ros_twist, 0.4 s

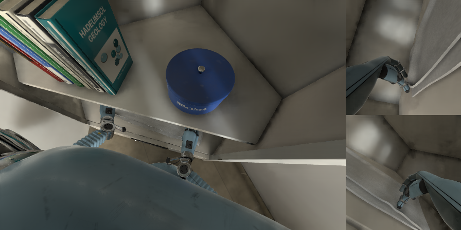R 449 9 257, 36 15 -92, 92 12 37, 39, tips 16 62 127, 24 117 127, 7 117 127, -11 118 122, -27 120 106. L 413 532 260, -4 61 -79, -92 -33 -21, 32, tips 16 -65 127, 25 -113 128, 6 -114 127, -11 -112 123, -28 -115 106. Camera 265 21 954, 34 13 -93, 37 -93 0

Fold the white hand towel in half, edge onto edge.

right_twist: {linear: {x: 0.000, y: 0.000, z: 0.000}, angular: {x: 0.00, y: 0.00, z: 0.00}}
right_gripper: {position: 0.040}
right_thumb: {thumb_x: 0.001, thumb_y: -0.003, thumb_z: 0.000}
right_index: {index_x: 0.000, index_y: 0.000, index_z: 0.000}
right_middle: {middle_x: 0.000, middle_y: 0.000, middle_z: 0.000}
right_ring: {ring_x: 0.000, ring_y: 0.000, ring_z: 0.000}
right_little: {little_x: 0.000, little_y: 0.000, little_z: 0.000}
left_twist: {linear: {x: -0.013, y: 0.000, z: -0.007}, angular: {x: 0.00, y: 0.00, z: 0.00}}
left_gripper: {position: 0.021}
left_thumb: {thumb_x: 0.000, thumb_y: -0.010, thumb_z: 0.001}
left_index: {index_x: 0.000, index_y: 0.015, index_z: -0.001}
left_middle: {middle_x: 0.000, middle_y: 0.014, middle_z: -0.001}
left_ring: {ring_x: 0.000, ring_y: 0.014, ring_z: 0.000}
left_little: {little_x: 0.000, little_y: 0.015, little_z: 0.000}
